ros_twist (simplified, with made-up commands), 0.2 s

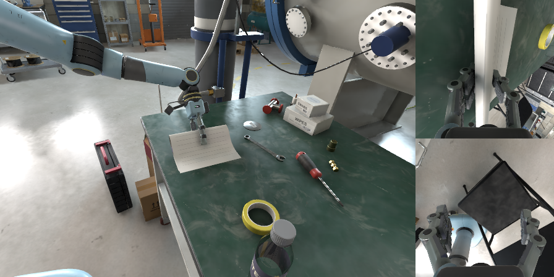R 628 -241 829, 0 0 -100, 0 -100 0, 104. L 437 600 781, 44 -49 -75, 50 -56 67, 19. Camera 652 45 1222, -27 77 -58, 94 35 3

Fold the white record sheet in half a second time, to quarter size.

right_twist: {linear: {x: 0.000, y: 0.000, z: 0.000}, angular: {x: 0.00, y: 0.00, z: 0.00}}
right_gripper: {position: 0.104}
left_twist: {linear: {x: -0.005, y: 0.007, z: 0.006}, angular: {x: 0.49, y: 0.44, z: -0.01}}
left_gripper: {position: 0.026}
